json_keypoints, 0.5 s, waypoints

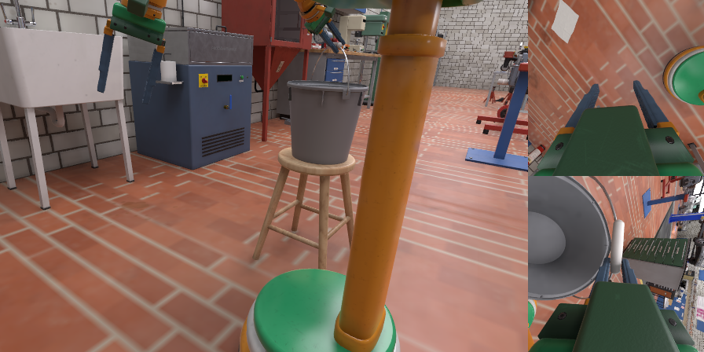R 223 -448 838, -31 -74 -59, -41 -46 79, 21. L 332 273 725, 29 14 -95, -54 -80 -28, 64. Camera -214 631 796, 51 -78 -35, -83 -56 4
{"right": {"points": [260.9, -358.9, 909.4, 231.6, -438.5, 822.1, 214.8, -457.4, 854.7]}, "left": {"points": [297.0, 256.3, 838.4, 309.0, 239.0, 713.0, 354.3, 306.2, 736.4]}}

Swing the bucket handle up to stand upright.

{"right": {"points": [263.9, -356.3, 912.8, 243.4, -425.2, 807.9, 209.0, -464.3, 874.1]}, "left": {"points": [296.8, 256.3, 838.4, 308.9, 239.0, 713.0, 354.2, 306.2, 736.4]}}
